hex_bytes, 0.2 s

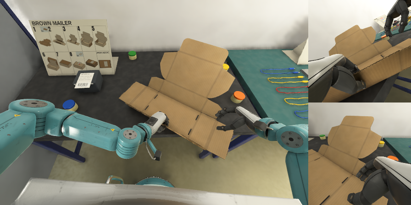R 272 462 238, -60 79 12, 29 9 95, 47, tips 15 16 124, 21 77 126, 4 77 125. L 48 510 240, 37 91 20, -39 34 -86, 0, tips 13 -41 124, 22 -52 124, 3 -54 126. Base. Head 4 54. Camera 1368, 0 81 59, 100 0 0

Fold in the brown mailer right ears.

7E47E09A787D7C691E826800800800800800800800800800800800800800800800FFE800800800800800800800800800800800800800800
